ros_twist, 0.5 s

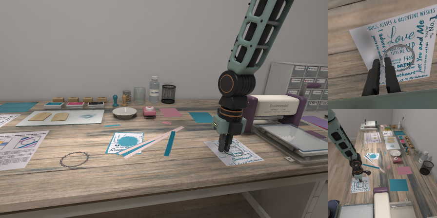R 494 65 -8, 0 0 -100, 0 -100 0, 10. Camera 53 380 306, 92 -23 -33, -22 -97 6

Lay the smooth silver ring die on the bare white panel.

twist: {linear: {x: 0.003, y: 0.014, z: 0.045}, angular: {x: 0.00, y: 0.00, z: 0.00}}
gripper: {position: 0.010}
